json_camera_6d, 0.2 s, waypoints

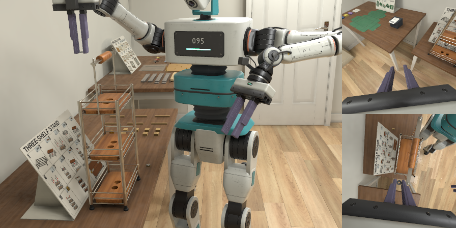R -279 -201 1183, 4 95 32, 99 0 -11, 17. L 178 52 1138, -49 87 -12, -60 -23 77, 32. Base. Camera 729, -4 -95 -31
{"right": {"position": [-0.279, -0.201, 1.183], "rotation": [0.103, -0.317, 0.943, 0.994, -0.004, -0.110], "gripper": 0.017}, "left": {"position": [0.178, 0.052, 1.138], "rotation": [-0.638, -0.447, -0.627, -0.597, -0.225, 0.770], "gripper": 0.032}, "base": [0.000, 0.000, 0.000]}

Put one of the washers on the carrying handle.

{"right": {"position": [-0.243, -0.191, 1.169], "rotation": [0.103, -0.315, 0.943, 0.994, -0.006, -0.111], "gripper": 0.015}, "left": {"position": [0.178, 0.052, 1.138], "rotation": [-0.642, -0.452, -0.618, -0.585, -0.232, 0.777], "gripper": 0.032}, "base": [0.000, 0.000, 0.000]}
